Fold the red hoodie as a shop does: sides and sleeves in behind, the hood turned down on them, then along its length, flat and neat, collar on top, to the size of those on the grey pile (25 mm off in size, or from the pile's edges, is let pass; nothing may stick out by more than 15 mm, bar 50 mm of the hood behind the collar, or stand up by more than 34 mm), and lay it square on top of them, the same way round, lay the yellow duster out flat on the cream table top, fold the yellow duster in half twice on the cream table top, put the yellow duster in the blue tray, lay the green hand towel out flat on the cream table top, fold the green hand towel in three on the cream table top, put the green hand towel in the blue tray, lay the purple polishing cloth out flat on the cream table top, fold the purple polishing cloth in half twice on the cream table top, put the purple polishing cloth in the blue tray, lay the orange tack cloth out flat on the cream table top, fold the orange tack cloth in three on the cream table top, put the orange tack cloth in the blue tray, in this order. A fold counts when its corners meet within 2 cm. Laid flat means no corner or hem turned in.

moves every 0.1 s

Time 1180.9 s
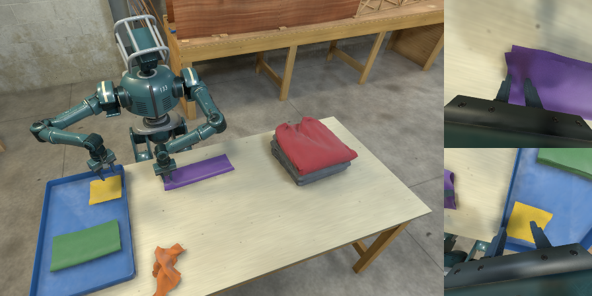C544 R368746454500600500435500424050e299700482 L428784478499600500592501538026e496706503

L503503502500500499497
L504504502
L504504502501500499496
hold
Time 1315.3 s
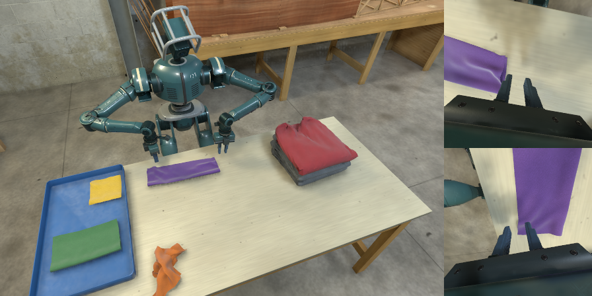C544 R413767501500600500543500410030e339712512 L503771518490599490594513532026e566703569

R531495501500484500500 L516489503503485506500
R530495501500484500500 L515489503503484505500
R530495501500484500500 L515490503504485505500
R530495501500485500500 L516490503504485506500
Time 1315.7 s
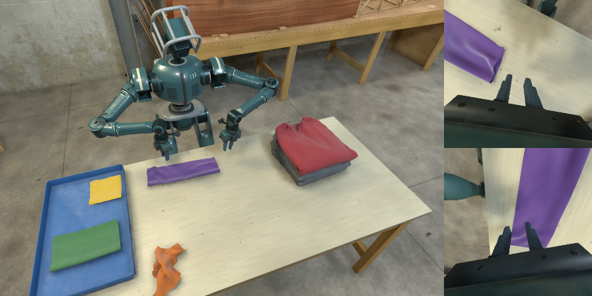C544 R427765502500600500564501423030e352715504 L509766519483598491583519553026e570701578

R531496501500484500511 L516490503504485506500
R529499501500484500500 L515490503503486506500
R528501501500484500500 L515491503503485506500
R528501500500483499500e527498490 L514494502504485507500
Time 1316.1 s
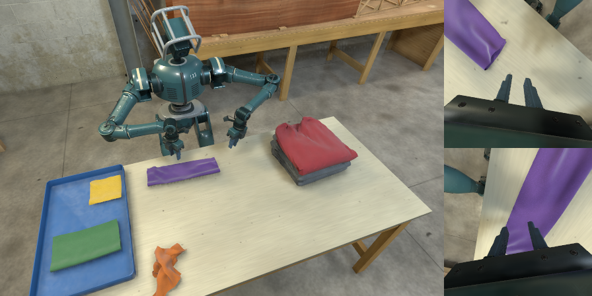C544 R440764502499600500581501441041e366716498 L516761520476597492566523572026e573700586

R528502500500483499500 L512498501505487507500
R528502500500483500500 L510500501505487507500
R526502500500484500500 L510500501505487507500
R526501500500484499500 L510500502505487508500e502497511
